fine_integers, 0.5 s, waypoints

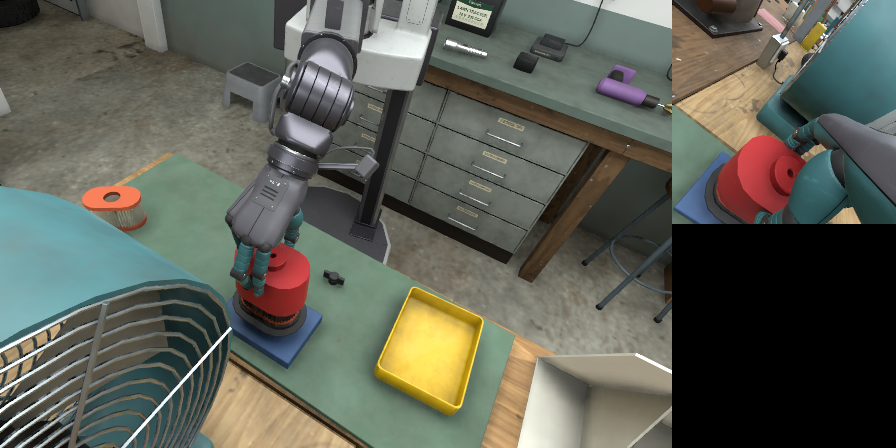R 781 112 159, 0 0 -100, 97 -24 0, 66, tips 15 6 122, 24 87 123, 7 87 123, -8 28 65, -17 31 56. Camera 1111 240 610, -70 -10 -71, -28 95 13
78055,11196,15867,-24739,-19350,45,6587,1471,590,12241,2436,8700,12269,665,8654,12290,-785,2823,6466,-1654,3064,5605

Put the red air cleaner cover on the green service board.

78138,10853,23049,-24744,-19347,40,5135,1690,3310,11902,2293,7085,12271,547,7403,12115,-799,2835,6307,-1611,3040,5755
